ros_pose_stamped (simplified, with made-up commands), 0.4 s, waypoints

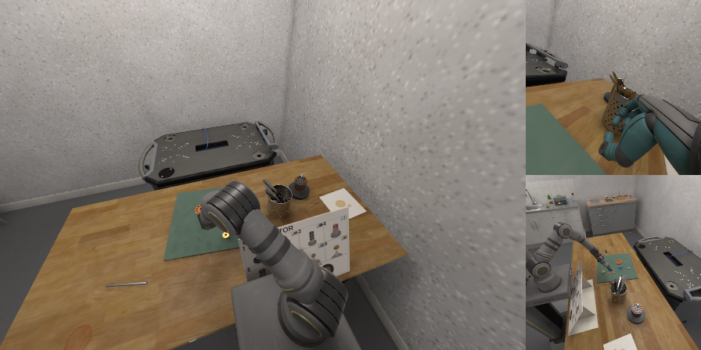R 504 88 126, 45 -17 -87, 12 -96 25, 5, tips 15 27 91, 15 52 91, 5 36 62. Base. Camera 17 135 816, 67 -21 -71, -30 -95 0
pose: {position: {x: 0.5043, y: 0.0876, z: 0.1256}, orientation: {x: 0.964, y: 0.086, z: 0.226, w: 0.111}}
gripper: {position: 0.0049}
thumb: {thumb_x: 0.0149, thumb_y: 0.0268, thumb_z: 0.0908}
index: {index_x: 0.0152, index_y: 0.0522, index_z: 0.0912}
middle: {middle_x: 0.0054, middle_y: 0.0365, middle_z: 0.0623}
base: {forward: 0.0000, left: 0.0000, turn_left: 0.000}

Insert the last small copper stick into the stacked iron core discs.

pose: {position: {x: 0.4642, y: 0.1611, z: 0.0557}, orientation: {x: 0.973, y: -0.063, z: 0.220, w: 0.041}}
gripper: {position: 0.0052}
thumb: {thumb_x: 0.0150, thumb_y: 0.0273, thumb_z: 0.0909}
index: {index_x: 0.0151, index_y: 0.0524, index_z: 0.0913}
middle: {middle_x: 0.0054, middle_y: 0.0366, middle_z: 0.0625}
